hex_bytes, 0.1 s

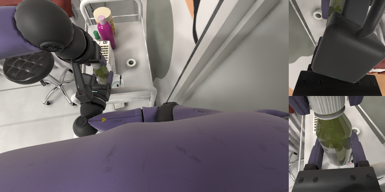R -137 370 220, 8 17 98, 100 0 -8, 42. L -137 296 216, -1 94 35, -100 0 -2, 35. Camera 1264, 0 93 36, 100 0 0

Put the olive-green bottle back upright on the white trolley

800800800800800800869806802809800800800FFF
